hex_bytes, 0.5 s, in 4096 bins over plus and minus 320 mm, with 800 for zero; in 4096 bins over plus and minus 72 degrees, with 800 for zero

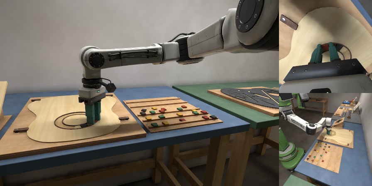R -160 272 606, 1 100 0, -37 0 -93, 26. Base. Camera 295, 1 27 96, 100 -4 0

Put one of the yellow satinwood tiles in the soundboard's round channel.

89F7717618037FF75AA2E800800800
